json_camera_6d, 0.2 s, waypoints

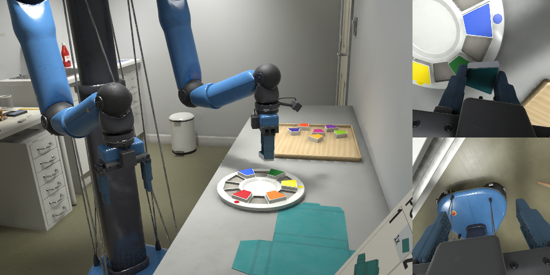R -187 129 855, 6 94 32, -83 23 -51, 94. L 182 43 1068, 6 94 33, -1 -33 95, 40. Camera 474, -6 -94 -32
{"right": {"position": [-0.187, 0.129, 0.855], "rotation": [0.553, 0.237, -0.798, -0.831, 0.228, -0.508], "gripper": 0.094}, "left": {"position": [0.182, 0.043, 1.068], "rotation": [-0.998, 0.060, 0.015, -0.006, -0.326, 0.945], "gripper": 0.040}}

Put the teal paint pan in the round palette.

{"right": {"position": [-0.187, 0.128, 0.855], "rotation": [0.553, 0.237, -0.799, -0.831, 0.228, -0.508], "gripper": 0.094}, "left": {"position": [0.170, 0.046, 1.061], "rotation": [-0.993, 0.026, 0.113, 0.099, -0.330, 0.939], "gripper": 0.034}}
